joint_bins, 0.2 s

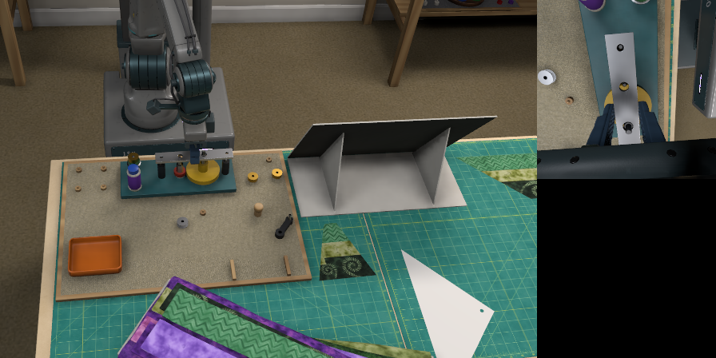R joints 5 -4 19 128 2 56 104, 372 88 102, 0 1 -100, -100 1 0, 30. Torso joints 460. Base. Camera 1443 -17 1223, -65 18 -74, 16 98 9

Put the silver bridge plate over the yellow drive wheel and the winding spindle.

128 128 128 129 128 127 128 63 128 128 128 128
